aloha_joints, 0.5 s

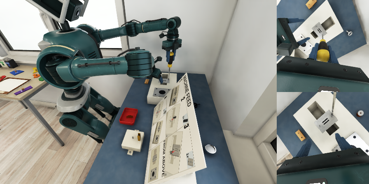R joints 98 21 -114 104 -114 46 -126, 482 21 99, 37 34 -86, 67 -74 0, 80. L joints 94 6 -82 52 88 -100 156, 579 45 226, 0 0 -100, 94 34 0, 29. Torso joints 364. Base. Camera 316 -705 577, 4 79 -62, 99 -10 -7
[1.645, 0.111, -1.426, 0.909, 1.537, -1.737, 2.717, 0.26, 1.715, 0.361, -1.995, 1.824, -1.984, 0.808, -2.198, 0.73, 0.364, 0.000, 0.000, 0.000]

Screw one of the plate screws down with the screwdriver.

[1.623, 0.107, -1.420, 0.904, 1.517, -1.726, 2.305, 0.00, 1.714, 0.361, -1.995, 1.821, -1.982, 0.807, -2.200, 0.73, 0.364, 0.000, 0.000, 0.000]
